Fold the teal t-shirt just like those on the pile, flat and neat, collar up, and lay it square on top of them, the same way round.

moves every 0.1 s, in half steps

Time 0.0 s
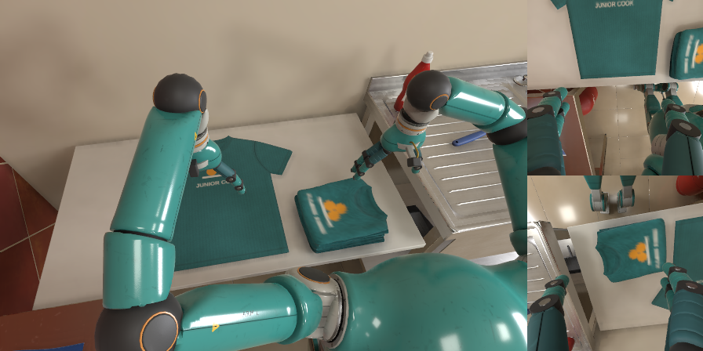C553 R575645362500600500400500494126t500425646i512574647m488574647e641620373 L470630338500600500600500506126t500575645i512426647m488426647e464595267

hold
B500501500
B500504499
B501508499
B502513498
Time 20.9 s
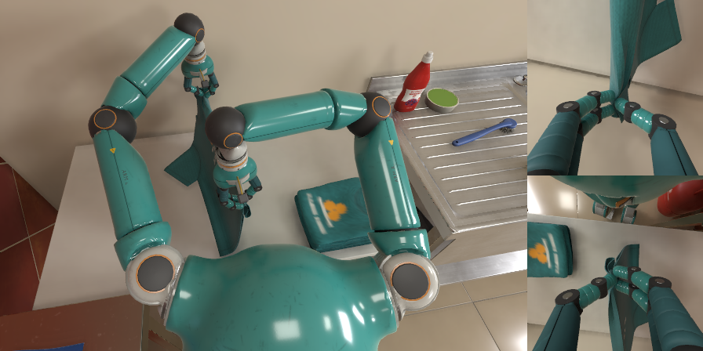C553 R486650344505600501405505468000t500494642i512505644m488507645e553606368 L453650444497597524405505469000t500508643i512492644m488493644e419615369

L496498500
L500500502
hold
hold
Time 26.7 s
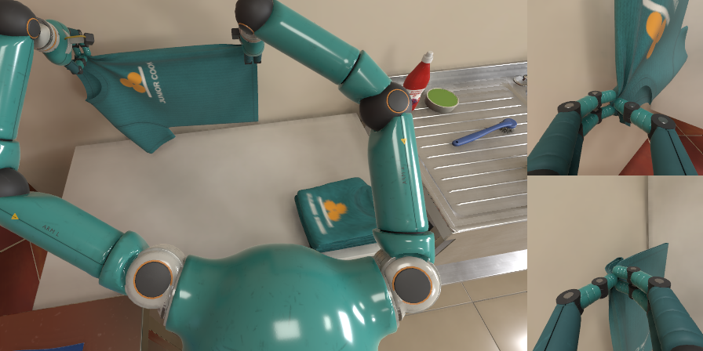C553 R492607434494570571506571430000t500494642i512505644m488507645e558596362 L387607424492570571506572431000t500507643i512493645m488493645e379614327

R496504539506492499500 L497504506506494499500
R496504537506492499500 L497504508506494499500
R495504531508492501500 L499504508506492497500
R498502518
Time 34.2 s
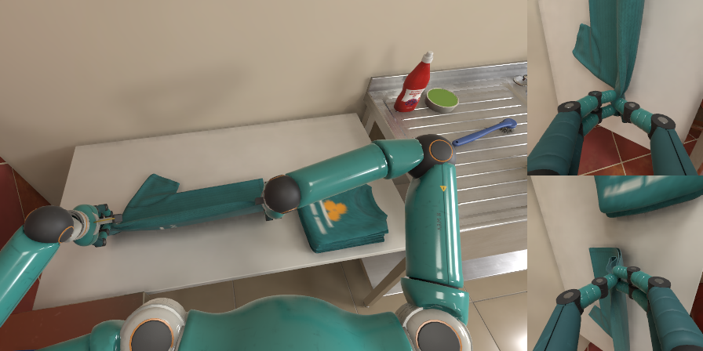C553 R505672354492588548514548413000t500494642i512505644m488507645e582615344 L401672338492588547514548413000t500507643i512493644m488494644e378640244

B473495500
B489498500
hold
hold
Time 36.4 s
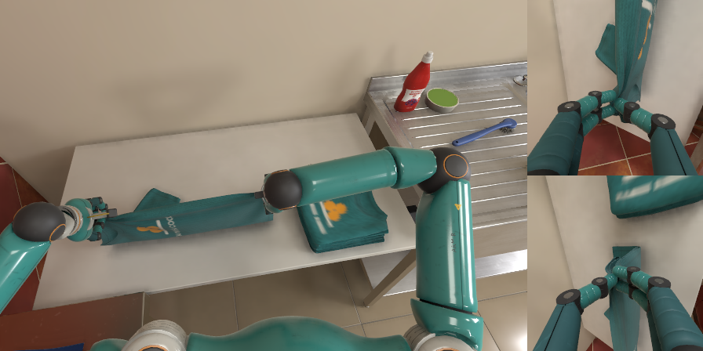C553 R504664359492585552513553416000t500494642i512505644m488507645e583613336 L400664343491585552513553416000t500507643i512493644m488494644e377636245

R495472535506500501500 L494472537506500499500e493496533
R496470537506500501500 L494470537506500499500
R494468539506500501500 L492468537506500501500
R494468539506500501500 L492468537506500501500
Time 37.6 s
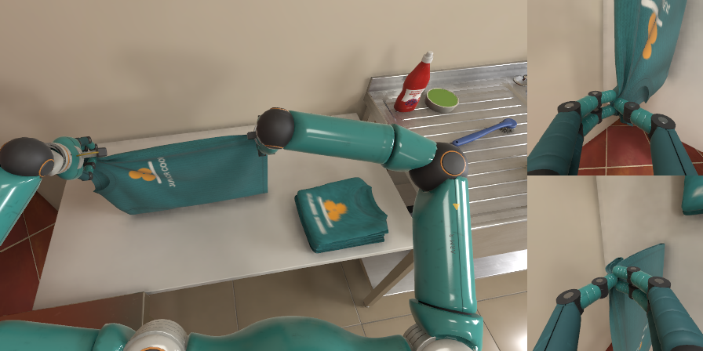C553 R500639388490575565512566426000t500494642i512505644m488507645e578607334 L395640371489575566512566426000t500507643i512493644m488494644e376627268

R491460553510500503500 L491458555510500501500
R491464555510500503500 L492462557510500503500
R492468559510500501500 L490466557510500503500
R493470569510500501500 L488470565510500501500
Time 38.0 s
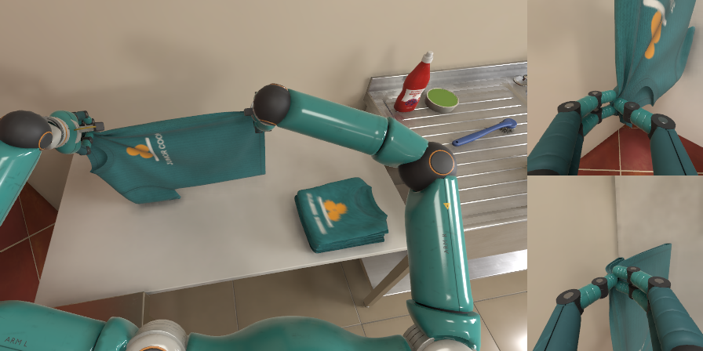C553 R498631401489570570511571431000t500494642i512505644m488507645e573607334 L393632384489570571511571431000t500507643i512493644m488494644e378623277

R492472577510500501500 L489474573508500501500
R488476584508500501500 L488476582508500503500
R486480580508500501500 L484478580508498503500
R490484559508500501500 L486484560508498501500e518486536
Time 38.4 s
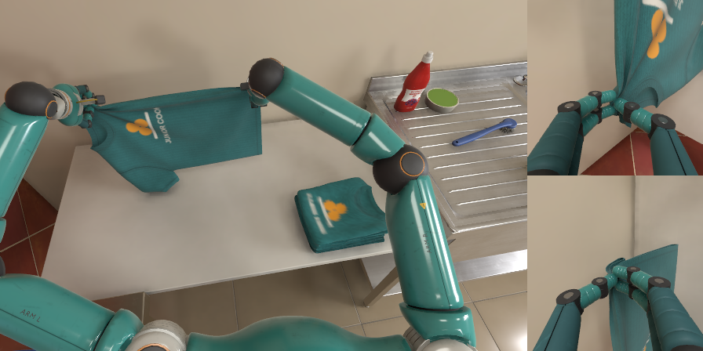C553 R495626418489566574511575435000t500494642i512505644m488507645e562609335 L390627402488566574510575435000t500507643i512493644m488494645e383619290

R495492533506500501500 L493490533
R502506500502500502500 L502504498502500500500
R505522471496500500500e530496501 L507524469496500500500
R507536449494500499500 L509536447494500499500
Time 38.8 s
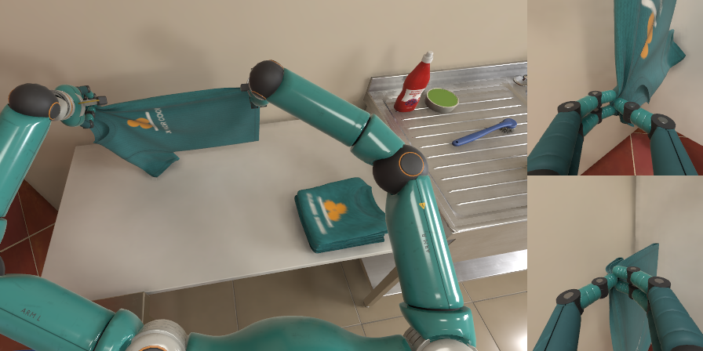C553 R495629416489567574510575434000t500494642i512505644m488507645e562610335 L391629400488566574510575434000t500507643i512493644m488494644e383619290

R508544435494500499500 L510546435494500499500
R509552433492500499500 L510550435494500499500
R510552435492500499500 L510552437492500499500
R508550443490500499500 L508548443490500499500
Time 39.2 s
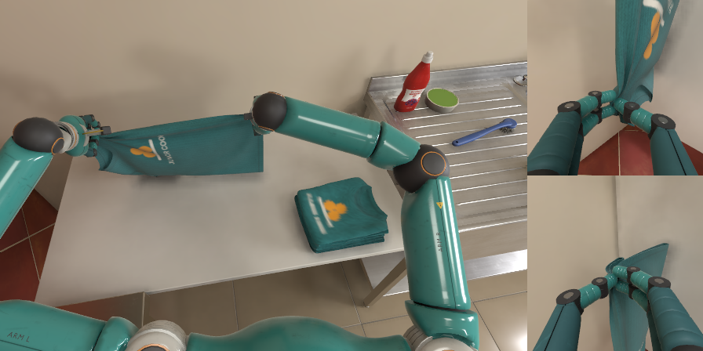C553 R497640402489570571511571431000t500494642i512505644m488507645e572611336 L393641385488570570511571431000t500507643i512493644m488494644e378623278

R507542453488500499500 L507540449488500497500
R506538457488500497500e514504501 L506536455488500497500
R504538457488500497500e510500499 L506536459488500497500
R504534459488500497500 L506536459488502497500
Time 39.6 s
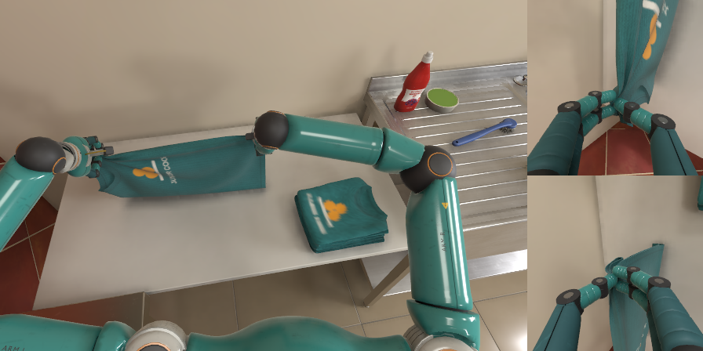C553 R498649392490576564512565425000t500494642i512505644m488507645e576612336 L394649375489576564512565425000t500507643i512493644m488494644e376626271

R506534461488500499500 L506534459490502499500
R506534463490500499500 L506534461490500499500
R507534465490500497500 L504534463490500499500e496514478
R507532467490500497500 L503532466490500497500
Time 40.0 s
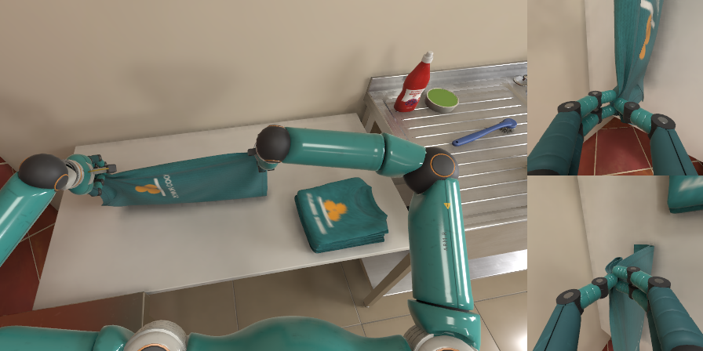C553 R500657384491581558513559420000t500494642i512505644m488507645e578614337 L396657366490581558512559420000t500507643i512493644m488494644e376628265

R505530467490500499500 L505530469490500497500
R505530467492500499500 L505530471490500499500
R505530469492500499500 L503530472492500499500
R505530471492500499500 L503530472492500499500
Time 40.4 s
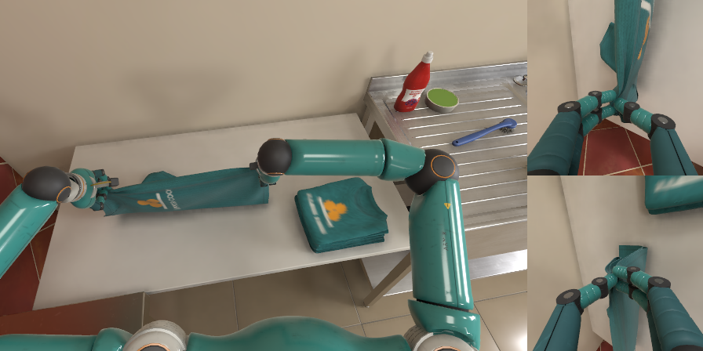C553 R501663376492585553513553417000t500494642i512505644m488507645e580616337 L397663360491585553513553417000t500507643i512493644m488494644e375629261

R505528473492500499500 L505530473492500499500
R505528473490500499500 L505528473492500499500
R504526476492500499500 L502524476492500499500
R502516484496500498500 L501514486
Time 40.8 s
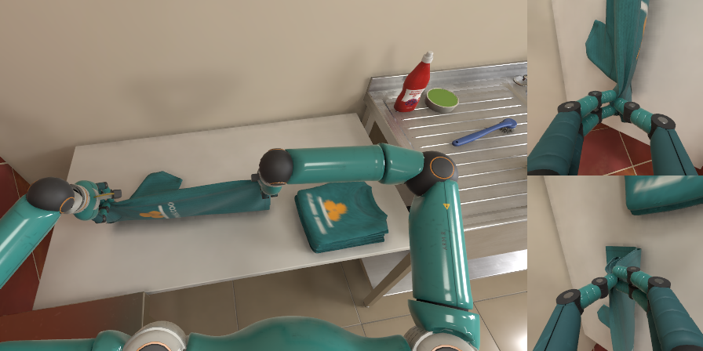C553 R502669371492587548514549414000t500494642i512505644m488507645e581618338 L397669354492587548514548414000t500507643i512493644m488494644e375630258

hold
L500500500
hold
hold
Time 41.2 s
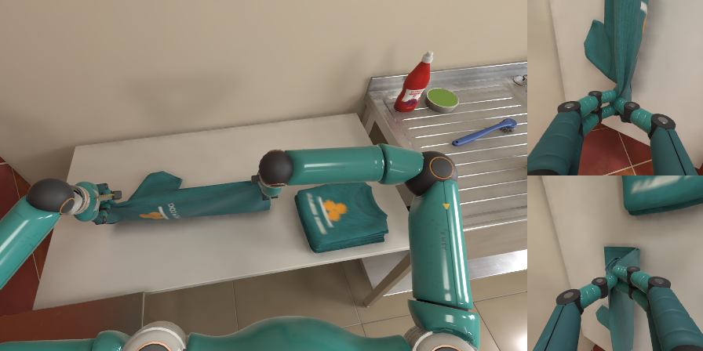C553 R502669370493588548514548413000t500494642i512505644m488507645e581618338 L398669354492588548514548414000t500507643i512493644m488494644e376630257

hold
hold
hold
hold
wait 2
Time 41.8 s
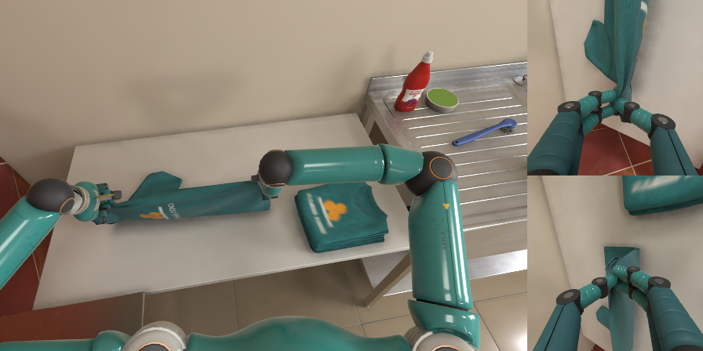C553 R502669370493588548514548413000t500494642i512505644m488507645e581618338 L398669354492588548514548414000t500507643i512493644m488494644e376630257

R501508492498500500500 L501508492496500498500
R502516484494500499500 L502516484494500499500
R504518480494500499500 L504520480494500499500
R502518480494500499500 L504520480494500499500
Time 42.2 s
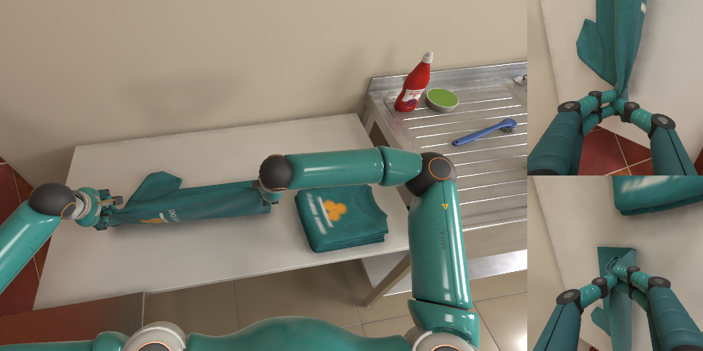C553 R503673366493590544514544412000t500494642i512505644m488507645e581620339 L398673350493590544514544411000t500507643i512493644m488494644e376631255

R502520480494502499500 L504520478494500499500
R504522478492500499500e502502500 L504520476492500499500e499508490
R506524475492500499500 L504522476492500499500e499510490
R506524475492500499500 L506524475492500499500
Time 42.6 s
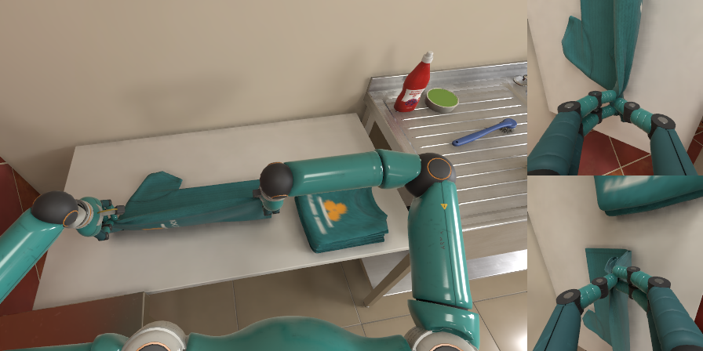C553 R503678361494592539514540409000t500494642i512504644m488507645e581620339 L399678345494592539514540409000t500507643i512493644m488494644e376632253

R505528471490500499500 L503528472490500499500
R505526471490500499500 L501530470490500499500
R503528470490500499500 L503532468490500499500
R503530468490500499500 L505532467490500499500
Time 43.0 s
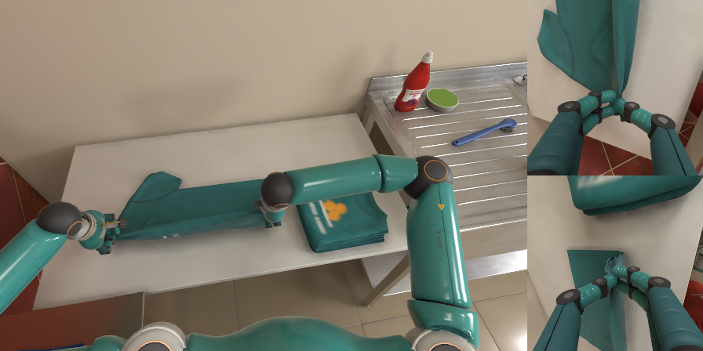C553 R504685354495595531515532406000t500494642i512504644m488507645e582624340 L400685337495595531515532406000t500507643i512493644m488494644e376632249

R503530468490500499500 L505530467490500497500
R503530468490500499500 L505532467490500497500
R505532467490500497500 L505532467490500499500
R505532469488500497500 L505530467488500499500e501506490
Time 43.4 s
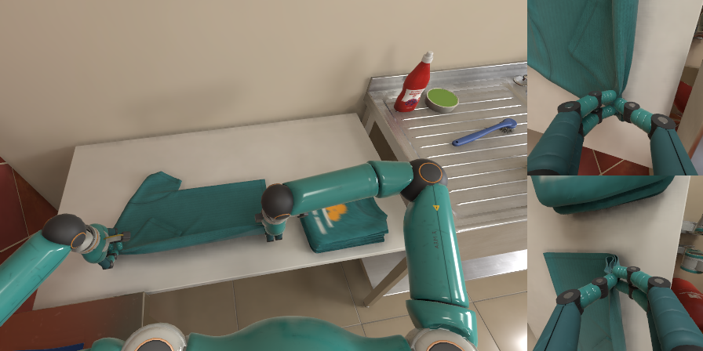C553 R505691347496597525515525404000t500494642i512504644m488507645e581627341 L401692331496597525515525404000t500507643i512493644m488494644e377632247

R505530471488500499500 L505530469488500499500
R505530471490500499500t500520489 L505528471490500497500
R505526471490500499500 L505526471490500497500
R505526471490500499500 L503526472490500499500
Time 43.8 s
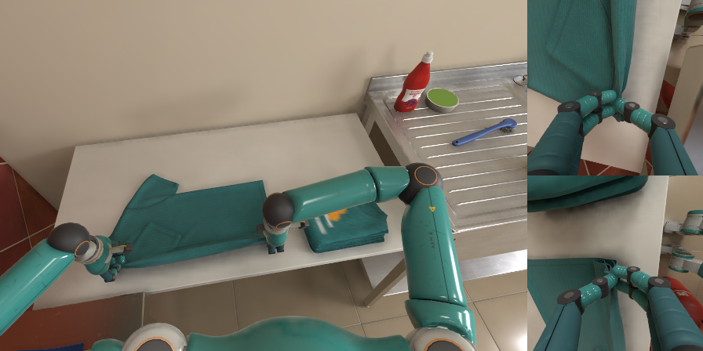C553 R506697341497599517515517403000t500495643i512505644m488507645e581631342 L402698324497599517515517403000t500507643i512493644m488494644e377632245

R505524473492500499500t500520488e494508501 L503524474492500499500
R504522476492500497500m500482491 L504520476492500499500e501502492
R502520478492500499500 L504520476492500499500
R502520480492500499500 L504518480494500499500
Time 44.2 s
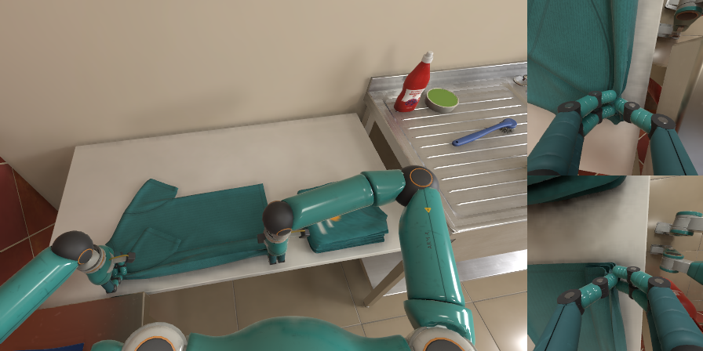C553 R507703335499599510515510402000t500495643i512505644m488507645e581635342 L403703318498599511516511402000t500507643i512494644m488494644e378632243

R502518482494500499500 L502516480494500499500
R504518481494500499500 L502516480494500499500
R503510488 L502512484
L503508486498500500500t500480488i500517492m500516492
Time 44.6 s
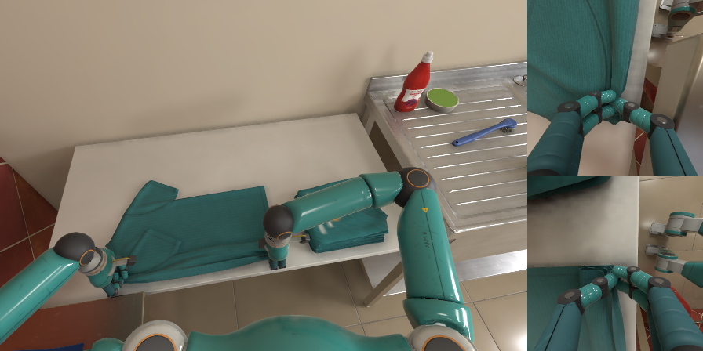C553 R508705333499600508515508401000t500495643i512505644m488507645e581636343 L404705317499600507516507402000t500507643i512493644m488494644e378632244

hold
hold
Lt500480488m500517492
L501506490500500500500i500518492
L501504494488500499500
